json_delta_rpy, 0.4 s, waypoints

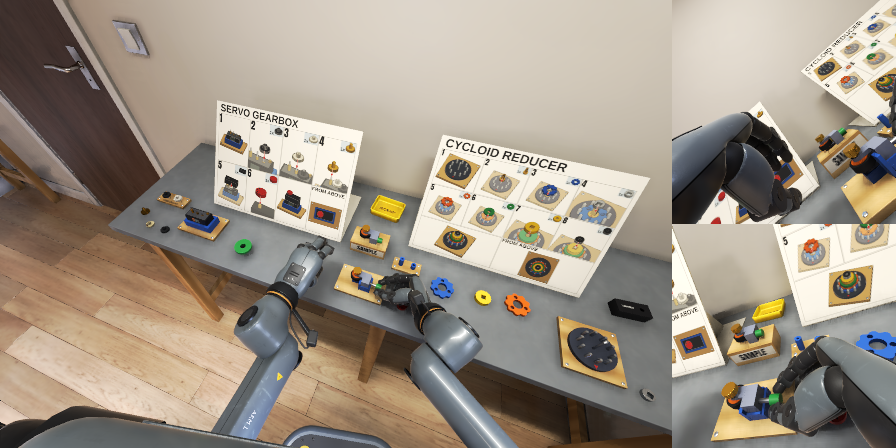R 468 -53 33, 25 78 -58, 88 -43 -21, 2, tips 17 33 124, 25 59 125, 6 43 70, -13 41 63. L 494 95 86, 69 -17 -70, -66 25 -71, 31, tips 16 -23 124, 26 -71 125, 6 -70 124, -13 -40 67. Base. Camera 126 11 671, 63 9 -77, 14 -99 0

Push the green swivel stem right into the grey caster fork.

{"right": {"position": {"x": 1.4, "y": 3.4, "z": 0.3}, "rotation": {"roll": -0.6, "pitch": 0.4, "yaw": 0.5}, "grip": 0.00, "thumb": {"thumb_x": 0.5, "thumb_y": 9.0, "thumb_z": -2.8}, "index": {"index_x": -1.0, "index_y": -8.6, "index_z": -2.7}, "middle": {"middle_x": 0.0, "middle_y": 0.0, "middle_z": -0.9}, "ring": {"ring_x": 0.0, "ring_y": 0.5, "ring_z": -0.6}}, "left": {"position": {"x": -0.2, "y": -0.3, "z": 0.2}, "grip": 0.33, "thumb": {"thumb_x": 0.2, "thumb_y": 0.6, "thumb_z": 0.3}, "index": {"index_x": 0.3, "index_y": 0.0, "index_z": 0.0}, "ring": {"ring_x": -0.1, "ring_y": 0.0, "ring_z": 0.1}}, "base": {"forward": 0.0, "left": 0.1, "turn_left": 0.0}}
